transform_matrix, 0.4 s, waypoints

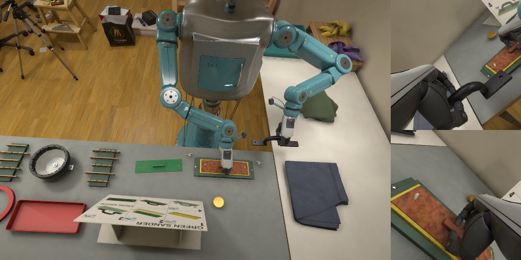R 481 56 871, 0 0 -100, 100 1 0, 3, tips 17 32 107, 19 56 109, 6 44 66. L 380 286 1002, 0 0 -100, -100 0 0, 7, tips 17 -31 107, 18 -60 109, 6 -45 63. Base. Camera 881 -130 1857, -52 3 -85, -4 100 6
right matrix: -0.005 1.000 0.001 0.481 1.000 0.005 0.002 0.056 0.002 0.001 -1.000 0.871; gripper: 0.003; thumb: 0.017 0.032 0.107; index: 0.019 0.056 0.109; middle: 0.006 0.044 0.066
left matrix: -0.001 -1.000 -0.003 0.380 -1.000 0.001 0.001 0.286 -0.001 0.003 -1.000 1.002; gripper: 0.007; thumb: 0.017 -0.031 0.107; index: 0.018 -0.060 0.109; middle: 0.006 -0.045 0.063
base: 0.000 0.000 0.000

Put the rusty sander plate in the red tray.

right matrix: -0.003 1.000 -0.001 0.480 1.000 0.003 0.000 0.056 0.001 -0.001 -1.000 0.882; gripper: 0.000; thumb: 0.020 0.050 0.095; index: 0.024 0.034 0.092; middle: 0.006 0.045 0.062
left matrix: -0.003 -1.000 -0.003 0.380 -1.000 0.003 -0.002 0.286 0.002 0.003 -1.000 1.002; gripper: 0.000; thumb: 0.018 -0.046 0.097; index: 0.023 -0.038 0.094
